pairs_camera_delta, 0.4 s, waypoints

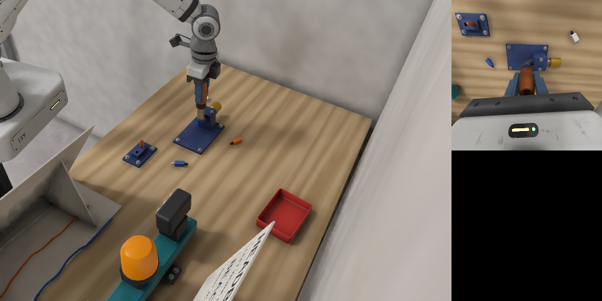R -69 -158 1146, -8 71 70, 37 -63 68, 29. Base. Camera 852, 8 -71 -70

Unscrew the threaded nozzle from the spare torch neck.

position x=-1 y=+0 z=-1 rotation rx=+4.8 ry=-40.7 rz=-40.3 grip=-29 | base forward=+0 left=+0 turn_left=+0.0
